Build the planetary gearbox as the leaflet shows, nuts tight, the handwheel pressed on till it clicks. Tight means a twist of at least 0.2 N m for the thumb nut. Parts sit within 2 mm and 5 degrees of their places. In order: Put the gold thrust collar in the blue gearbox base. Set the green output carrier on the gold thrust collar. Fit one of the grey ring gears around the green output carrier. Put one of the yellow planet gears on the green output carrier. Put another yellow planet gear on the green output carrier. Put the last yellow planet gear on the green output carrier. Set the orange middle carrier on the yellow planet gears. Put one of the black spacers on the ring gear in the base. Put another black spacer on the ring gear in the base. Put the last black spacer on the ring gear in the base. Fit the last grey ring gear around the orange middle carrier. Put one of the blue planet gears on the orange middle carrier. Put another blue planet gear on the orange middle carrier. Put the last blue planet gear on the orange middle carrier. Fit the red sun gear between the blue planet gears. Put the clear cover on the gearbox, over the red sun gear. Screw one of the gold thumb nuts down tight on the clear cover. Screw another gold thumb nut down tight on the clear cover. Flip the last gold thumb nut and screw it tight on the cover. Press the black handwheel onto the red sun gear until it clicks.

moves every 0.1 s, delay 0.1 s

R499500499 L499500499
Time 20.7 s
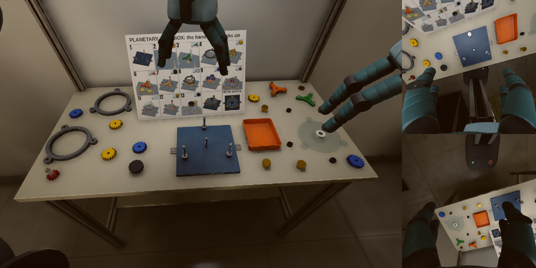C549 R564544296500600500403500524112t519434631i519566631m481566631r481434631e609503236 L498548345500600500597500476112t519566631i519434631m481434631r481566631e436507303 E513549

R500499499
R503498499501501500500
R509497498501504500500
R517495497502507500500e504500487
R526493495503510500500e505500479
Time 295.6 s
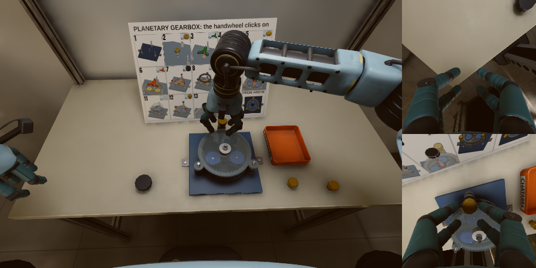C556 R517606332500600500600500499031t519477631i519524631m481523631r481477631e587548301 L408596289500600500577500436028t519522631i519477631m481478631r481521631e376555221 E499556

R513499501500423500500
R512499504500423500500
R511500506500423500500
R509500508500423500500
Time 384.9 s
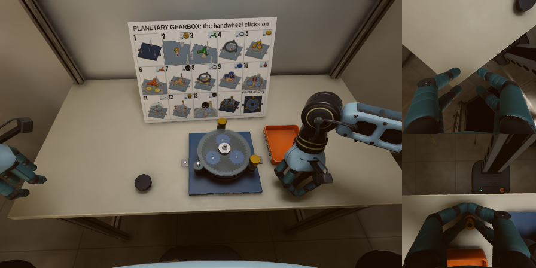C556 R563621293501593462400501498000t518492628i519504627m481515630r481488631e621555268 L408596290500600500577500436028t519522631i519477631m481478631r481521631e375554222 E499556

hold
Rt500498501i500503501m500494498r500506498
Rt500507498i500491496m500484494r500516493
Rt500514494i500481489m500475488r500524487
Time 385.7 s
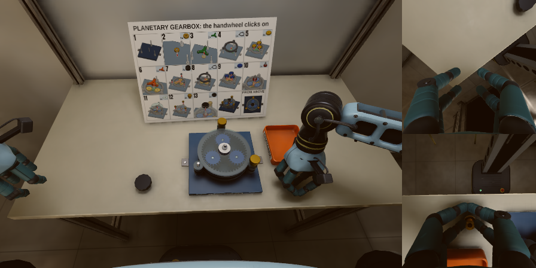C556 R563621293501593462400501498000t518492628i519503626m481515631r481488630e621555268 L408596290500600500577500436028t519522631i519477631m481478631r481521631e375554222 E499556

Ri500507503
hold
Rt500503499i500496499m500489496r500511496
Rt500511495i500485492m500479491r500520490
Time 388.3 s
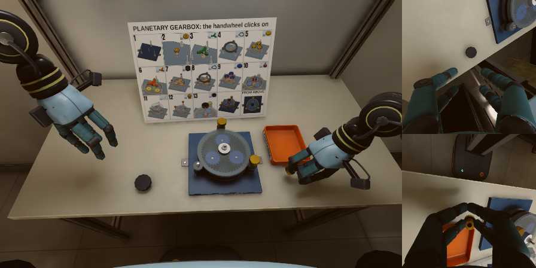C556 R564612299465593491408464482000t518492628i519504627m481515630r481488631e628547245 L449584305526593474585465461038t519528631i519473631m481472631r481527631e380534263 E499556

R507487515522494527500 L583490526485486485500e541493555
R506488517522494527500t500500499i500501500m500492497r500508497 L584492525485486485500e543498550
R506488518522494527500t500508497i500489495m500482493r500518492 L584494524485486484500e545504546
R505489519522495527500t500514494i500480490m500475488r500525487 L584496523485486484500e547509542
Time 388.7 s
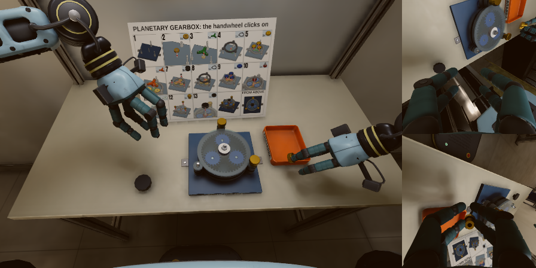C556 R566608304439579508424445465004t518488629i519509629m481516631r481487631e628543233 L477581314544582463583447481038t519528631i519473631m481472631r481527631e393531281 E499556

R504489519522495527500 L584498522485485484500
R503490520522495527500t500506497i500490494m500480490r500521489 L584500521485485485500
R503491521522495527500t500499500i500500499m500490496r500512495 L584501519485485485500
R502491522521495526500t500494502i500507503m500497499r500504498 L584503517485486485500
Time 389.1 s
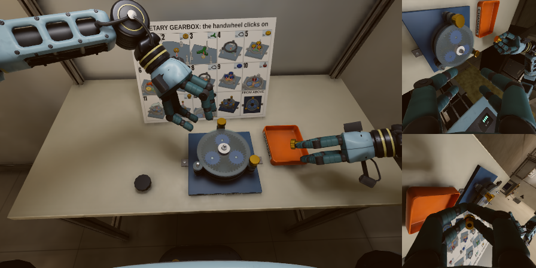C556 R566604311418553519446435446000t518492628i519503627m481514630r481487631e628544231 L504580321562567458574433504038t519528631i519473631m481472631r481527631e409535295 E499556

R501492521521495526500i500507503 L582506515486486485500
R500492521520495524500 L578508513487486486500
R498492519519496522500t500505498i500494497m500487495r500513494 L569510510488487487500e549529511
R497492516516496519500t500512495i500484491m500478490r500522489 L560510508489488489500
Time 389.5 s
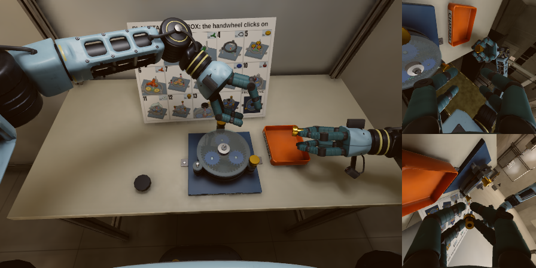C556 R566601318405523522468437429007t518487630i519509629m481516631r481486631e628548239 L531582325576549458562426525038t519528631i519473631m481472631r481527631e426544302 E499556

R497493513514497516500t500514494i500481489m500475488r500525487 L549510505491490491500
R497495510511498513500i500486492m500476488 L539509503493492493500
R497497507508499509500t500503499i500495498m500484493r500516493 L527507501495494494500
R497497505505499506500t500496502i500504502m500494498r500506498 L517504500
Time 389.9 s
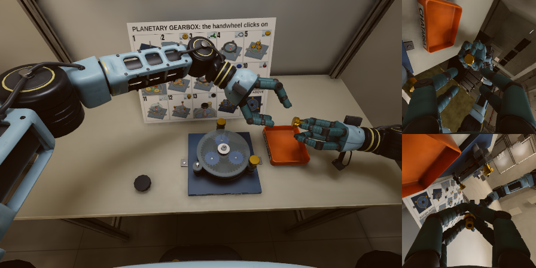C556 R566599322402502520482444419000t518493628i519503626m481514631r481488630e627551249 L548585327584538461552424538038t519528631i519473631m481472631r481527631e439552303 E499556

Rt500494502i500507503m500497499r500504499 L509502500
Rt500495502r500504499
Rt501500500i500501500m500492497r500508497
Rt500508497i500489495m500483493r500518492
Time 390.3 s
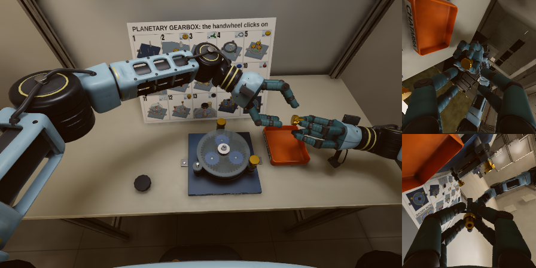C556 R565598323402498520484446417006t518487630i519509629m481516631r481486631e626552252 L551586328586535462549423541038t519528631i519473631m481472631r481527631e443555303 E499556

Rt500514494i500480490m500475488r500525487
hold
Rt500506497i500490495m500480491r500521490
Rt500499500i500500499m500489496r500511496
R498499498t500495502i500508503m500497499r500504499 L498499498
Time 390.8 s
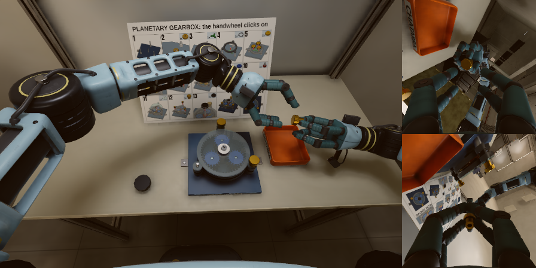C556 R565598323402498520484446417000t519492628i519503627m481515631r481488630e626552252 L551586328586535462549423541038t519528631i519473631m481472631r481527631e443555303 E499556

Rt500495502
hold
Rt500504498i500494497m500487495r500513494 L498499498
Rt500512495i500483492m500478490r500522489
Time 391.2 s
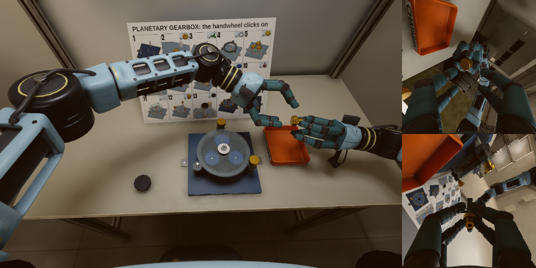C556 R565598323402498520484446417006t519487630i519510629m481516631r481487631e626552252 L551586328586535462549423541038t519528631i519473631m481472631r481527631e442555303 E499556

Rt500514494i500480490m500475488r500525487
Rt500510495i500486492
Rt500502499i500496498m500485494r500515494
Rt500496502i500506502m500495498r500505498
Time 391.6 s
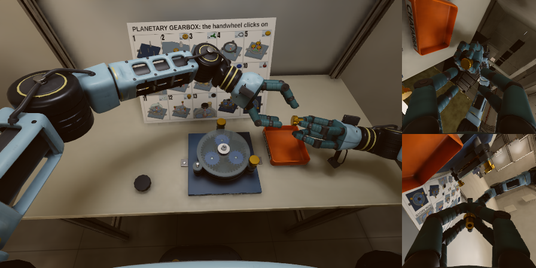C556 R565598323402498520484446417000t519492628i519503626m481515631r481488630e626552252 L551586327586535462549423541038t519528631i519473631m481472631r481527631e442555303 E499556

Rt500494502i500508503m500497499r500503499
hold
Rt500502499i500497499m500489496r500511496
Rt500510496i500485493m500480491r500521491
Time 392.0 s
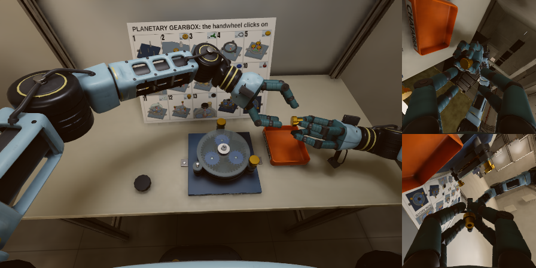C556 R565598323402498520484446417007t519487630i519510629m481516631r481486631e626552252 L551586327586535462549423541038t519528631i519473631m481472631r481527631e442555303 E499556

Rt500514494i500480490m500475488r500525487
hold
Rt500505498i500493496m500482492r500518491
Rt500498501i500503501m500492497r500508497
Rt500495502i500508503m500497499r500503499
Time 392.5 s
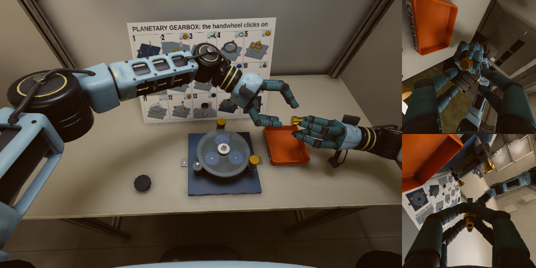C556 R565598323402498520484446417000t519492628i519503627m481515631r481488631e626552252 L551586327586535462549423541038t519528631i519473631m481472631r481527631e442555303 E499556

Rt500495502
Rt500498501i500503501m500494498r500506498
Rt500506497i500491496m500484494r500516493
Rt500513494i500481490m500476488r500525487
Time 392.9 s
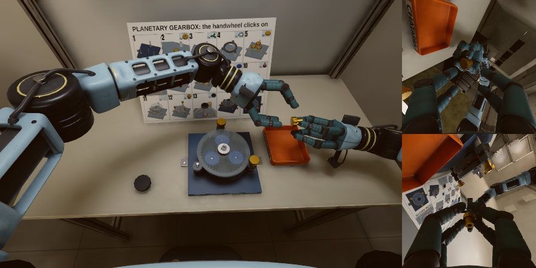C556 R565598323402498520484446417006t519487630i519509629m481516631r481487631e626552252 L551586327586535462549423541038t519528631i519473631m481472631r481527631e442555303 E499556

Rt500513494i500481490m500475488
Rt500508496i500487493m500477489r500523488
Rt500502499i500497498m500486494r500514493
Rt500495502i500507502m500496498r500504498
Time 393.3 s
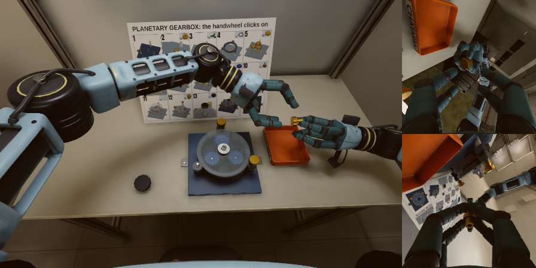C556 R565598323402498520484446417000t519492628i519503626m481514631r481488631e626552252 L551586327586535462549423541038t519528631i519473631m481472631r481527631e442555303 E499556

Rt500494502i500508503m500497499r500504499
hold
Rt500502499i500498499m500490496r500511496
Rt500510496i500486494m500481492r500520491
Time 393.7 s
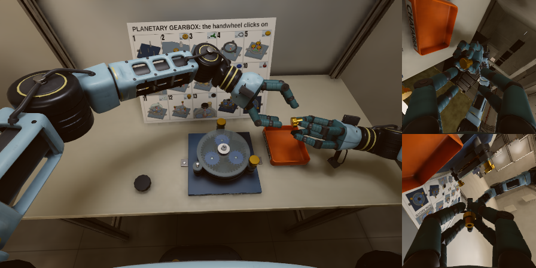C556 R565598323402498520484446417007t519487630i519510629m481516631r481486631e626552252 L551586327586535462549423541038t519528631i519473631m481472631r481527631e442555303 E499556

Rt500514494i500480490m500475488r500525487
hold
Rt500505498i500492496m500482492r500519491
Rt500498501i500502501m500491497r500510496
Rt500494502i500507503m500497499r500504498
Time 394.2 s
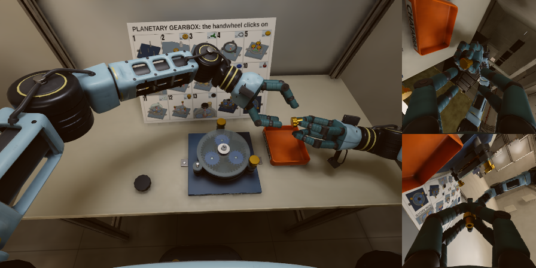C556 R565598323402498520484446417000t519492628i519503626m481514630r481487631e626552252 L551586327586535462549423541038t519528631i519473631m481472631r481527631e442555303 E499556

Ri500507503
Rt500498501i500504501m500495498r500505498
Rt500506498i500492496m500485494r500515494
Rt500513494i500482490m500477489r500524488
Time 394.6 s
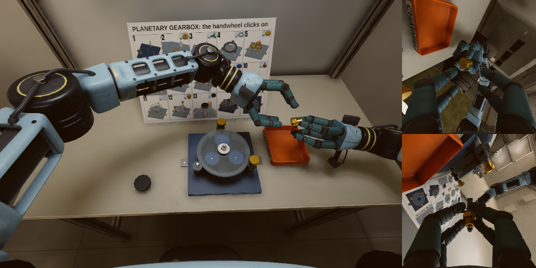C556 R565598323402498520484446417006t519487630i519509629m481516631r481486631e626552252 L551586327586535462549423541038t519528631i519473631m481472631r481527631e442555303 E499556

Rt500513494i500481490m500476488r500525487
Rt500509496i500487493r500524488
Rt500502500i500497499m500486495r500514494
Rt500495502i500507503m500496499r500504499
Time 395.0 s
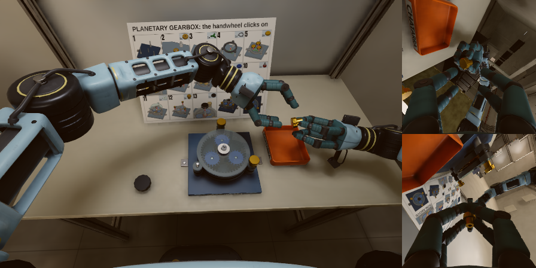C556 R565598323402498520484446417000t519492628i519503626m481515630r481488631e626552252 L551586327586535462549423541038t519528631i519473631m481472631r481527631e442555303 E499556

Rt500494502i500508503m500497499
hold
Rt500501500i500499500m500492497r500509497
Rt500509496i500488494m500482492r500518491
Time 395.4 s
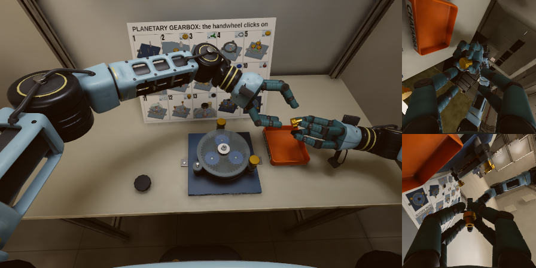C556 R565598323402498520484446417007t519487630i519510629m481516631r481487631e626552252 L551586327586535462549423541038t519528631i519473631m481472631r481527631e442555303 E499556

Rt500515493i500480489m500475487r500525486
hold
Rt500506498i500490495m500479491r500520490
Rt500499501i500499500m500489496r500511496
Rt500494503i500507503m500497499r500503499
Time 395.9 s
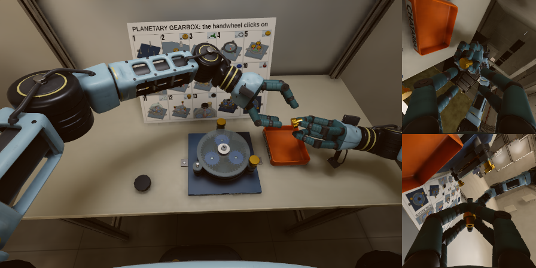C556 R565598323402498520484446417000t519492627i519503626m481515630r481488630e626552252 L551586327586535462549423541038t519528631i519473631m481472631r481527631e442555303 E499556

Ri500507503
Rt500496501
Rt500505498i500494498m500487495r500513495
Rt500512494i500483491m500478490r500522489
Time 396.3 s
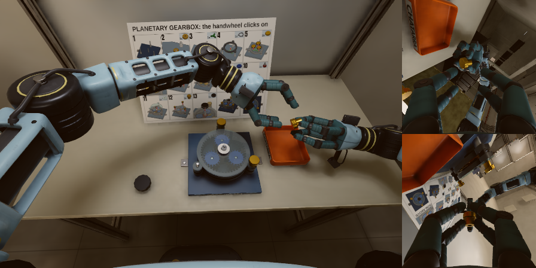C556 R565598323402498520484446417006t519487630i519509629m481516631r481487631e626552252 L551586327586535462549423541038t519528631i519473631m481472631r481527631e442555303 E499556

Rt500514494i500480490m500475488r500525487
Ri500485491
Rt500503499i500495498m500484494r500516493
Rt500496502i500505502m500494498r500506498
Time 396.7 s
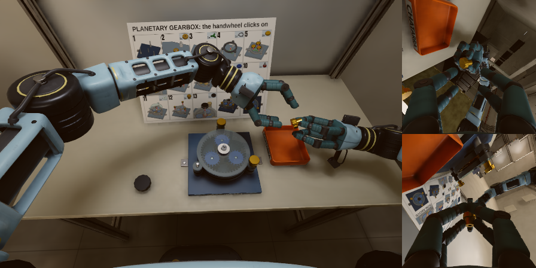C556 R565598323402498520484446417000t519492628i519503627m481514630r481488631e626552252 L551586327586535462549423541038t519528631i519473631m481472631r481527631e442555303 E499556

Rt500494502i500508503m500497499r500504499
hold
Rt500500499i500501500m500492497r500508497
Rt500508496i500488494m500483492r500518491
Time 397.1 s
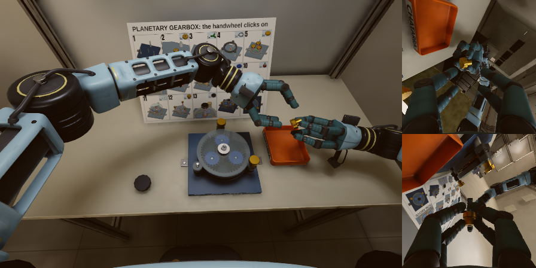C556 R565598323402498520484446417006t519487630i519510629m481516631r481487631e626552252 L551586327586535462549423541038t519528631i519473631m481472631r481527631e442555303 E499556

Rt500514494i500480489m500475488r500525487
Rr500525487
Rt500506498i500490495m500480491r500521490
Rt500499501i500499500m500489496r500511495
Rt500494503i500507503m500497499r500504499
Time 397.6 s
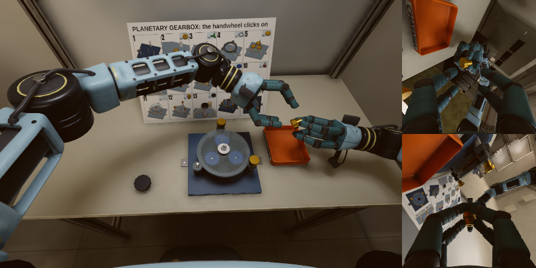C556 R565598323402498520484446417000t519492628i519504626m481514630r481488631e626552252 L551586327586535462549423541038t519528631i519473631m481472631r481527631e442555303 E499556

hold
R498499498498501502500t500496501 L499499499498499500500
R498498498495503505500t500505498i500493497m500486495r500514494 L499498499494497501500
R496498496488507511500t500513494i500483491m500478489r500523488 L498497500487494504500
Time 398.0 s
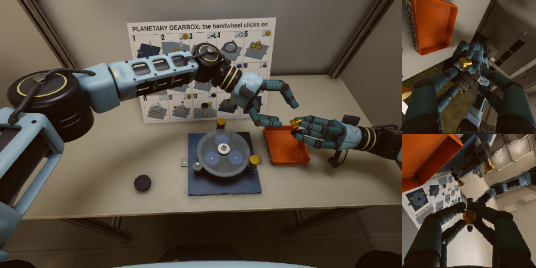C556 R565598323402498520484446418006t519487630i519509629m481516631r481486631e626552252 L551586327586535462549423541038t519528631i519473631m481472631r481527631e442555303 E499556

R495498495481511518500t500514494i500481490m500476488r500525487 L498496501479491507500
R494498493475514523500t500509495i500486492m500476488 L498495502469487510500
R494497493472515526500t500502499i500496498m500486494r500515493 L498494503461484513500
R494496494470516528500t500495502i500506502m500496499r500506498 L498494504455482514500
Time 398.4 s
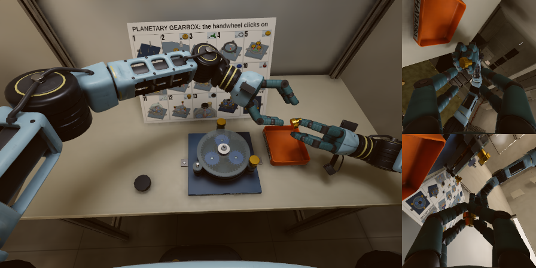C556 R564597322406486531487430430000t519492628i519503627m481514630r481487631e627553250 L551585328587533463549437560038t519528631i519473631m481472631r481527631e442554303 E499556

R493495494470516528500t500494502i500508503m500497499r500504499 L497495504453481515500
R493494495469516528500 L497496505452480516500e499488501
R493494495469516528500t500501500i500499500m500491497r500509497 L497497505452480516500e499486501
R495493496471516527500t500509496i500487494m500482492r500519491 L497498504452480516500
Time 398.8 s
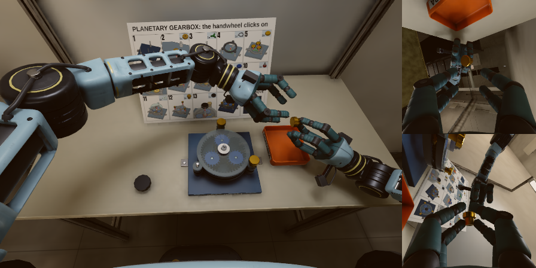C556 R562596321420473554503409459006t519487630i519509629m481516631r481486631e627552246 L550583330589529466540484590038t519528631i519473631m481472631r481527631e441551303 E499556

R495494497473515525500t500514494i500480489m500475488r500525487 L498500504451480516500
R496495498478512520500m500476488 L499502503451480516500
R496496498484508515500t500506497i500491495m500481491r500520490 L501504503451480516500
R498497499491505509500t500499501i500501501m500491497r500511496 L502506503452480516500
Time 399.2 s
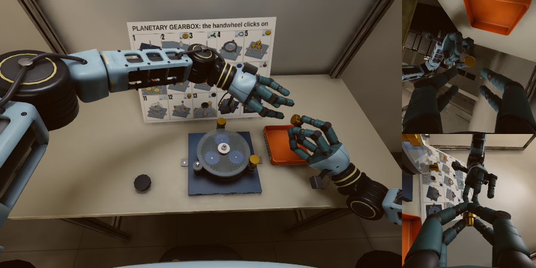C556 R562594322439473575525404486000t519492628i519503626m481514630r481487631e628551242 L550583332591529470516541590038t519528631i519473631m481472631r481527631e440547304 E499556

Rt500494502i500507503m500497499r500504498 L503507503452480516500
Ri500507503m500497499r500504499 L502507502454480515500
L502507501456481514500
R499498498500500500500t500505498i500493497m500487495r500515494 L501506500462484513500
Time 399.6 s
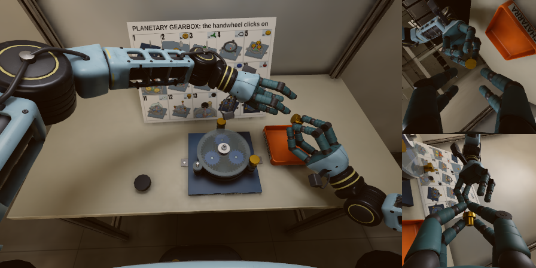C556 R562593322445475580532406493003t519488629i519508628m481515631r481486631e628550241 L551585333592531475488582556038t519528631i519473631m481472631r481527631e442543304 E499556

Rt500513494i500483490m500478489r500524488 L500505500468487511500
R499499499t500514494i500481490m500476488r500525487 L500504499476490508500
Ri500486492m500476488 L499502499483493505500
Rt500502499i500496498m500485494r500515493 L499502499490496503500
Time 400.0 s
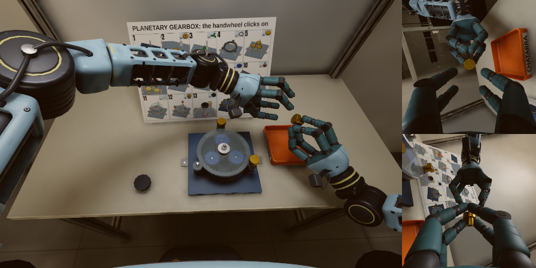C556 R562593321445475580532406493000t519492627i519503626m481514630r481488631e628550240 L552587334591534478470594518038t519528631i519473631m481472631r481527631e444540304 E499556

Rt500495502i500506503m500495499r500505498
Rt500494502i500507503m500497499r500504498
Rt500495502
Rt500501500i500499499m500491497r500510496
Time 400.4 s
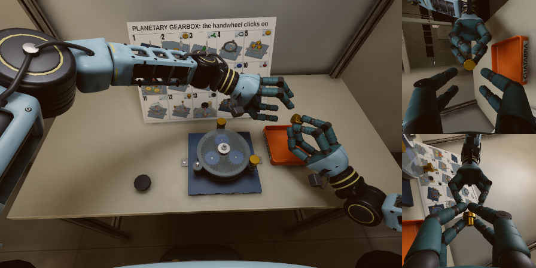C556 R561593322445475580532406493002t519489629i519507628m481515631r481486631e628550241 L552588334591534478467594508038t519528631i519473631m481472631r481527631e444540303 E499556

Rt500509497i500488494m500482492r500519492
Rt500514494i500480489m500475488r500525487
Ri500483491
Rt500505497i500492496m500481491r500519491
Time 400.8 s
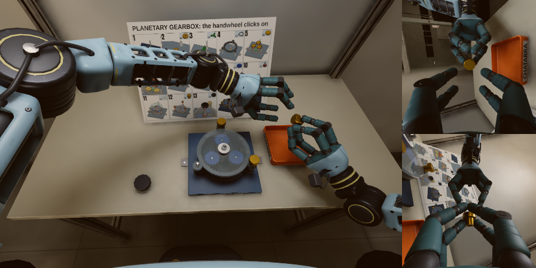C556 R561593322445475580532406493000t519492628i519503626m481515631r481488630e628550241 L552588334591534478467594508038t519528631i519473631m481472631r481527631e444540304 E499556

Rt500498501i500502501m500491497r500509497
Rt500495502i500508503m500497499r500504499
Rt500495502
Rt500499500i500503501m500494497r500508497
Rt500507497i500490495m500484493r500517492
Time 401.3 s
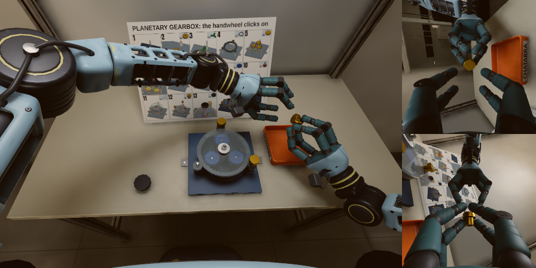C556 R561593322445475580532406493004t519488630i519508628m481516631r481486631e628550241 L552588334591534478467594508038t519528631i519473631m481472631r481527631e444540304 E499556

Rt500514494i500480490m500475488r500525487
Rm500476488r500525487
Rt500508497i500488494m500478490r500523489
Rt500501500i500498499m500488495r500514494
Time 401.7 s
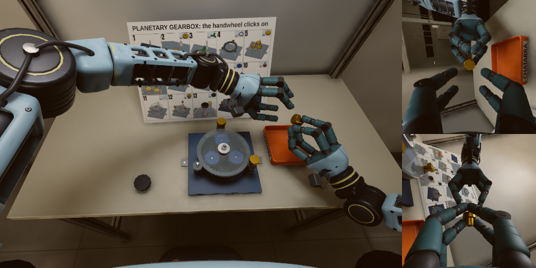C556 R561593322445475580532406493000t519492628i519503626m481514630r481487631e628550241 L552588334591534478467594508038t519528631i519473631m481472631r481527631e444540304 E499556

Rt500494502i500508503m500497499r500504499
hold
Rt500496501i500505502m500496499r500505498
Rt500505497i500493496m500486494r500515493
Rt500513494i500482490m500477489r500524488
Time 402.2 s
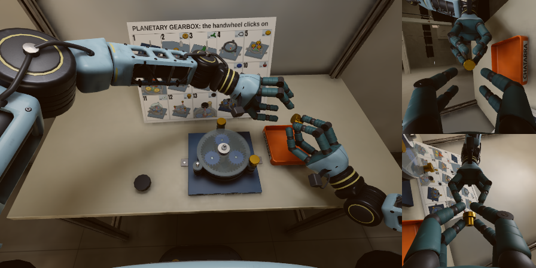C556 R561593322445475580532406493006t519487630i519509629m481516631r481487631e628550241 L552588334591534478467594508038t519528631i519473631m481472631r481527631e444540304 E499556

Rt500513494i500481490m500475488r500525487
Rt500509497i500487494m500477489r500523488
Rt500501500i500497499m500486495r500514494
Rt500495503i500507503m500496499r500504499
Rt500494502i500508503m500497499
